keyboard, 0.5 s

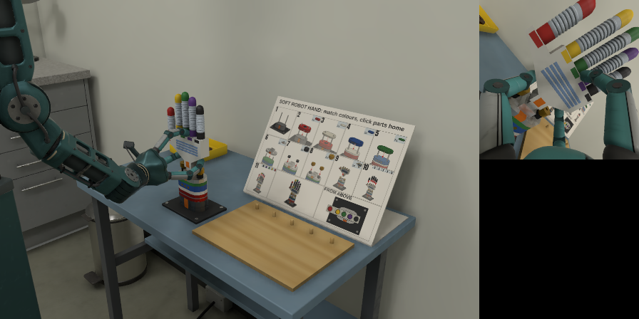R -138 415 1085, 70 -14 70, 56 -49 -67, 76, tips 0 -46 152, 40 23 152, -40 23 152. Base. Camera 590, 0 38 93, 100 1 0

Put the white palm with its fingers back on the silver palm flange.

> f5 x15 thumb 0 9 -4 index -10 -7 -8 middle 10 -6 -7
